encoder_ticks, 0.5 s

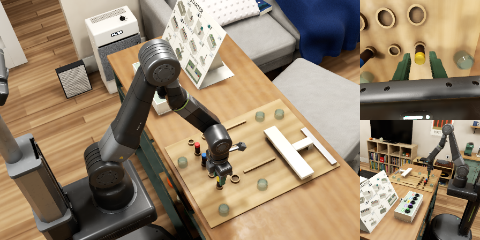R joints 8 40 109 0 31 -7, 428 -116 71, 0 0 -100, -1 -100 0, 34. Torso joints 506. Base. Camera 7 -916 1432, 23 62 -75, 90 -43 -8
2137,2500,3289,2048,2404,1967,34,506,0,0,2048

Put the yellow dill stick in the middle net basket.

2136,2487,3289,2048,2418,1968,0,506,0,0,2048
